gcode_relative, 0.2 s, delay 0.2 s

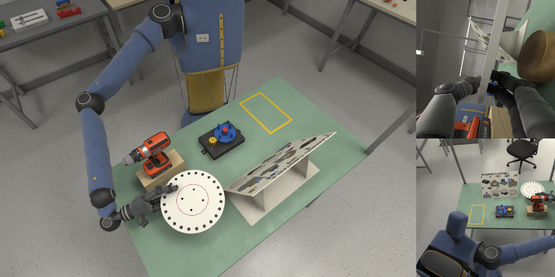R 907 -353 971, -17 98 11, 11 13 -99, 2, tips 0 -14 177, 15 12 177, -15 8 175. Base. Camera 1276 -276 1853, -54 11 -83, 24 97 -3

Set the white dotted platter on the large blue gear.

G91 G1 X-3.0 Y7.2 Z31.5 A0.0 B0.0 C0.0 S0.0
